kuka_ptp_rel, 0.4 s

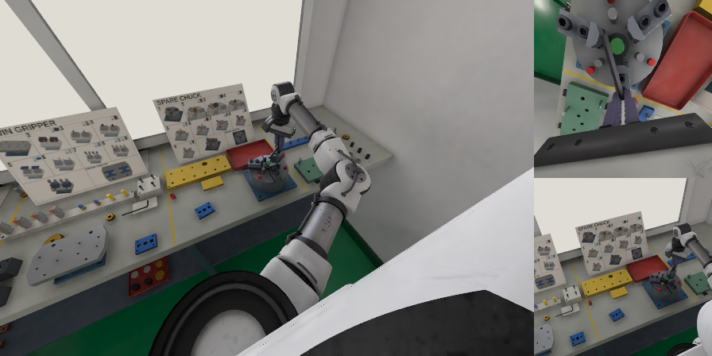R joints 68 85 -75 71 80 -102 -124, 761 -343 994, 0 0 -100, 81 58 0, 7. Torso joints 686. Base. Head -26 49. Camera 240 -34 1475, 60 -29 -75, -44 -90 0

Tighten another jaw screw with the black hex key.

PTP_REL {A1 -0.57, A2 -1.61, A3 2.06, A4 -0.41, A5 -2.13, A6 -1.51, A7 41.31}
GRIP(0.3)
SET_torso({t1 3.5})
